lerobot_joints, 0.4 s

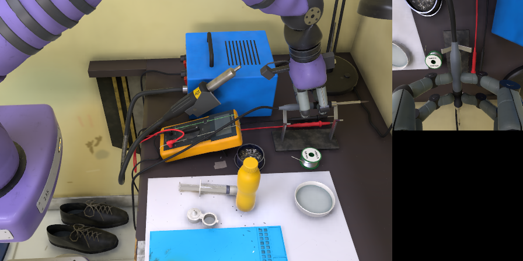R joints -17 53 -1 72 -5 41 -69, 709 171 872, 25 0 -97, 2 100 0, 9, tips 18 -13 130, 18 11 131, -18 13 131, -18 -13 131. Torso joints 530. Camera 437 -475 1496, 2 69 -73, 100 -4 -1
{"j1.pos": -17.0, "j2.pos": 52.7, "j3.pos": -1.1, "j4.pos": 72.1, "j5.pos": -5.1, "j6.pos": 41.2, "j7.pos": -69.1, "grip.pos": 7, "thumb_x.pos": 18.4, "thumb_y.pos": -13.3, "thumb_z.pos": 130.3, "index_x.pos": 18.4, "index_y.pos": 11.4, "index_z.pos": 130.8, "middle_x.pos": -18.4, "middle_y.pos": 12.9, "middle_z.pos": 130.7, "ring_x.pos": -18.4, "ring_y.pos": -13.5, "ring_z.pos": 131.1, "t1.pos": 529.8}

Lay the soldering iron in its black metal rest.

{"j1.pos": -16.4, "j2.pos": 54.5, "j3.pos": -0.4, "j4.pos": 69.6, "j5.pos": -4.7, "j6.pos": 43.9, "j7.pos": -69.7, "grip.pos": 0, "thumb_x.pos": 18.4, "thumb_y.pos": -6.6, "thumb_z.pos": 126.8, "index_x.pos": 18.4, "index_y.pos": 0.1, "index_z.pos": 125.3, "middle_x.pos": -18.4, "middle_y.pos": -2.2, "middle_z.pos": 121.4, "ring_x.pos": -18.4, "ring_y.pos": 4.4, "ring_z.pos": 118.3, "t1.pos": 529.8}
